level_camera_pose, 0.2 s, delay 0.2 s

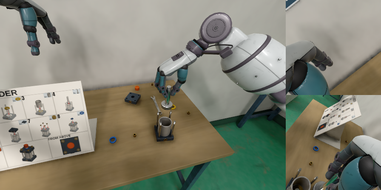R 105 296 399, 0 100 -1, -100 0 -4, 8, tips 22 43 153, 34 71 154, 8 71 154. L -360 130 476, 0 100 0, 9 0 -100, 119, tips 21 14 152, 30 -130 154, 6 -130 154. Base. Camera 1363, 0 61 79, 100 0 0
R526574350500600499400500496008t500500500i500500500m500500500 L410532369500600500509500400119t500500500i500500500m500500500 B500500500

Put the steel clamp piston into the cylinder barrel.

R525573338500600498400499491000t502522492i497488495m500489495
